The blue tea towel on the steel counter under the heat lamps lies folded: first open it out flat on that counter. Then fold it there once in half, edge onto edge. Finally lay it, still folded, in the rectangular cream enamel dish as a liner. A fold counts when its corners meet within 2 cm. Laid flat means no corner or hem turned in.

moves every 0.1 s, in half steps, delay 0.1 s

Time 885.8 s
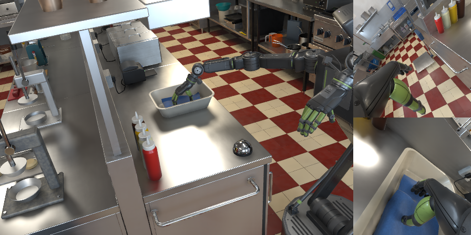C531 R486725656499600500402499481071t515504624i521590626m504590626r487590621l473589609e584668655 L598648468500600500595500531096t515512623i521394624m504394625r487393622l472396602e676636434

hold
R502502499
R502510499
R504514498
R504512500
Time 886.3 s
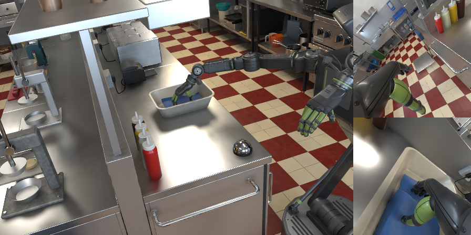C531 R486726656499600500402499481071t515504624i521590626m504590626r487590621l473589609e584669655 L598648468500600500595500531096t515512623i521394624m504394625r487393622l472396602e676636434

R504506500
R504506500
hold
hold
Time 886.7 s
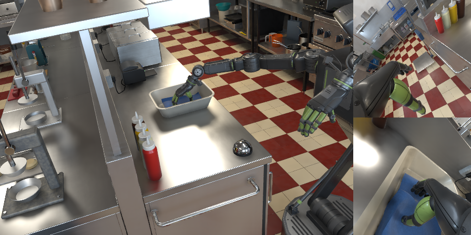C531 R486727656499600500402499481071t515504624i521590626m504590625r487590621l473589609e584669654 L599648467500600500595500531096t515512623i521394624m504394625r487393622l472396602e676636434

R504506500500498500500t500487500i500511500m500512500r500512500l500509496
R504506500500496500500t500480497i500514499m501520499r500516500l499514494
R505506502t500480495m501521498
R505506502500496500500t500485494i500506499m501516498l499509496
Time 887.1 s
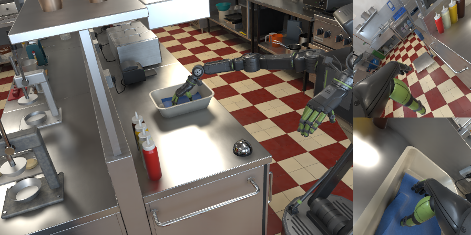C531 R486727656499600500402499480083t515498625i521597626m504596626r487597622l474592608e584669654 L598649467500600500595500531096t515512623i521394624m504394625r487393622l472396602e676636434

R505504502500496500500t500491496l499505497
R504502500499496498500t500501501i500501500m500505499
R506500499499496498500t500507503m499501500
R506500499502496499500m499498501
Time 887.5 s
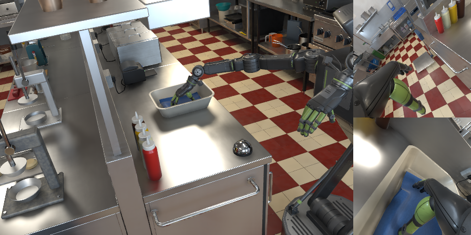C531 R486728656499600499403498477096t515480619i521607624m505615624r487606621l472604602e584670654 L598648468500600500595500531096t515512623i521394624m504394625r487393622l472396602e676636434

R506500499502496499500t500506502i500498501m499496501l500499501
R504500500499496498500t500505502m499495501
R504500500499496498500t500505502i500498501m500494501l501500500
R504502500500496500500m500494501
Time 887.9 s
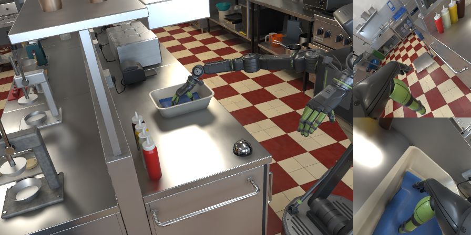C531 R487728656499600500403499475096t515486622i521607624m504613624r487606621l472604602e584670653 L598648467500600500595500531096t515512623i521394624m504394625r487393622l472396602e676636434

Rt500504501m500494501l500501500
Rt500504501i501499500m500494501
Rt500505501
Rm500495501
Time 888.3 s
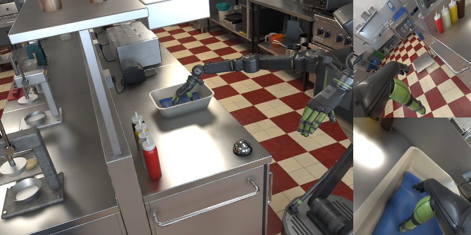C531 R487727656499600499404499473096t515488623i521604625m504608625r487606621l472604602e583670653 L598648467500600500595500531096t515512623i521394624m504394625r487393622l472396602e676636434

Rt500504501i500503499
Rt500504501i500504499m501497501
Ri500505498
Ri500504498
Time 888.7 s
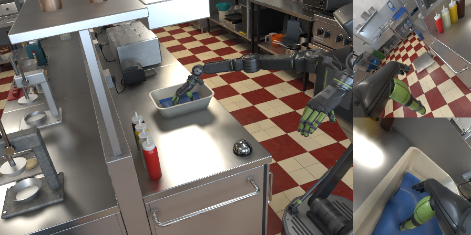C531 R487727656498600499404498473096t515490623i521603625m504606625r487606621l472605602e583670653 L598648467500600500595500531096t515512623i521394624m504394625r487393622l472396602e676636434

Rt500504501i500501500
hold
Rm500498501
Rt500502500
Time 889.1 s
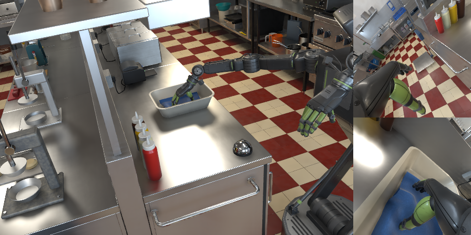C531 R487727657498600499404498473096t516491623i521607624m504606625r487606621l472605602e583670653 L598648467500600500595500531096t515512623i521394624m504394625r487393622l472396602e676636434

R504490500501498502500t499502500e503488512
R504470500503498505500
R508452498502502508500t500499500m500500499
R516444497502504508500t500496500m500502499
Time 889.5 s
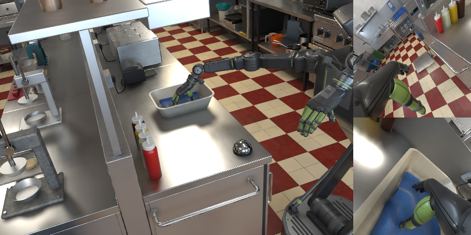C531 R486725657497600501404497472096t515492623i521606624m504604626r487606621l472605602e585668657 L598648467500600500595500531096t515512623i521394624m504394625r487393622l472396602e676636434

R524438495502508504500t500496500
R529436491499514498500
R534436488497518495500
R538434487497518493500
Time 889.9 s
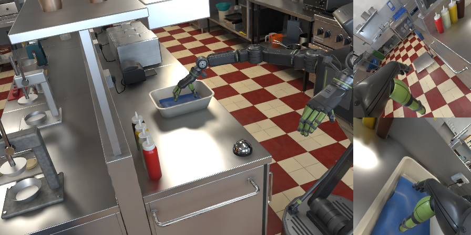C531 R491712656494600502402494479096t515488623i521606624m504606625r487606621l472605602e592662667 L598648468500600500595500531096t515512623i521394624m504394625r487393622l472396602e676636434

R539434489497518493500
R539434489497518495500
R529450491498514496500
R514476496
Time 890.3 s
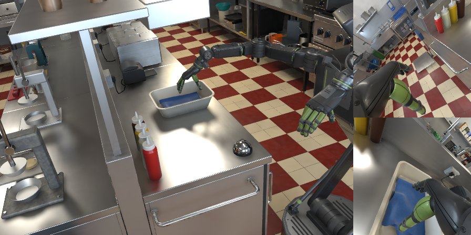C531 R499699654498600500400498492096t515488623i521606624m504606625r487606621l472605602e598657672 L598648468500600500595500531096t515512623i521394624m504394625r487393622l472396602e676636434

hold
hold
hold
R504496498
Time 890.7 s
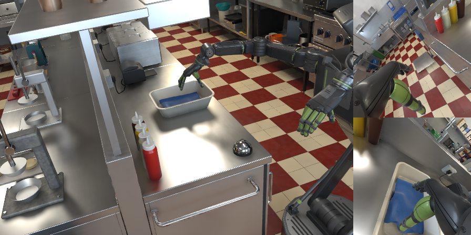C531 R500696653499600500400499495096t515488623i521606624m504606625r487606621l472605602e599656673 L598648468500600500595500531096t515512623i521394624m504394625r487393622l472396602e676636434

R508492494
R525482477500502500500
R541470459500504500500
R548464451500504500500
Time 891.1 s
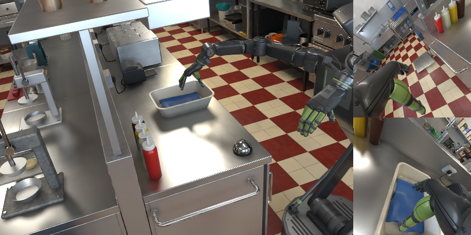C531 R502695651500600500400500496096t515488623i521606624m504606625r487606621l472605602e600656674 L598648468500600500595500531096t515512623i521394624m504394625r487393622l472396602e676636434

R550466450500504500500
R549466449500504500500
R549466449499504498500e509486505
R548464451499504498500
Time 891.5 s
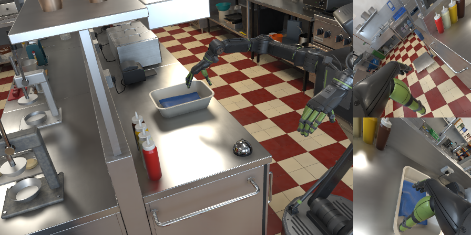C531 R512688641499600500400499499096t515488623i521606624m504606625r487606621l472605602e604655677 L598648468500600500595500531096t515512623i521394624m504394625r487393622l472396602e676636434

R548464451499504498500
R548466451500504500500
R543470456500504500500
R528480474
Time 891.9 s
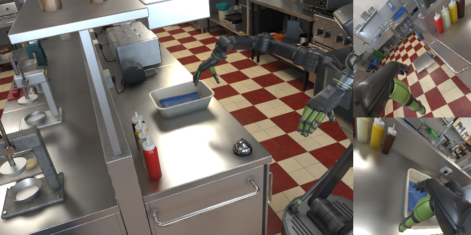C531 R522681630499600500400499502096t515488623i521606624m504606625r487606621l472605602e605652678 L598648467500600500595500531096t515512623i521394624m504394625r487393622l472396602e676636434

hold
R502498499499500498500
hold
hold
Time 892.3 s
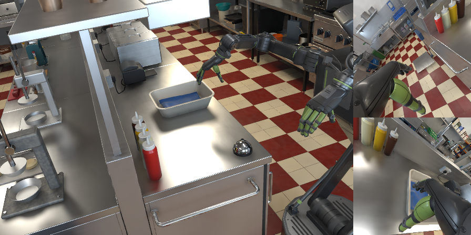C531 R526678627499600500400499503096t515488623i521606624m504606625r487606621l472605602e605652678 L598648467500600500595500531096t515512623i521394624m504394625r487393622l472396602e676636434

hold
hold
hold
hold
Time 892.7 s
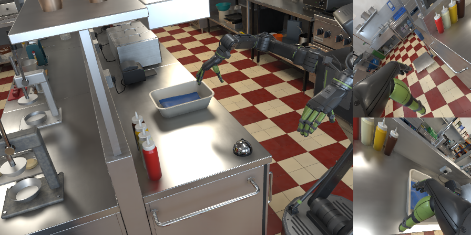C531 R526678627500600500400500503096t515488623i521606624m504606625r487606621l472605602e605652677 L598648467500600500595500531096t515512623i521394624m504394625r487393622l472396602e676636434

hold
hold
hold
hold
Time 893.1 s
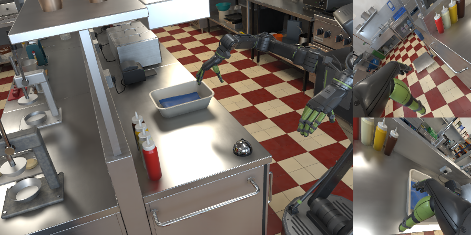C531 R526679627500600500400500503096t515488623i521606624m504606625r487606621l472605602e605652677 L598648467500600500595500531096t515512623i521394624m504394625r487393622l472396602e676636434

done
